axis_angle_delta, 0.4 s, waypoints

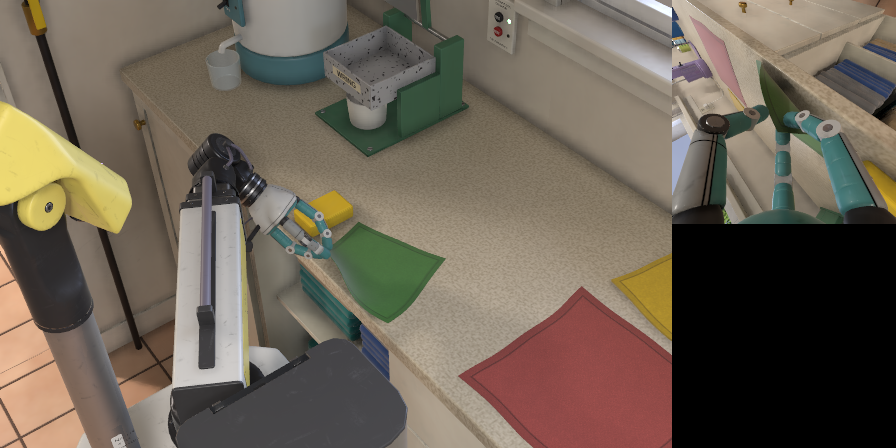R 290 -332 972, -64 -43 -64, 76 -39 -51, 15, tips 0 -28 147, 8 4 146, -8 3 146. Camera -737 270 2114, 63 -39 -67, -57 -82 -6

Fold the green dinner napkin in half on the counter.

position: 0.7 -1.2 0.6; rotation: 0.54 0.51 0.67 16.1; gripper: 1.2; thumb: 0.0 0.0 0.0; index: -0.2 -0.1 -0.1; middle: 0.3 0.0 -0.1
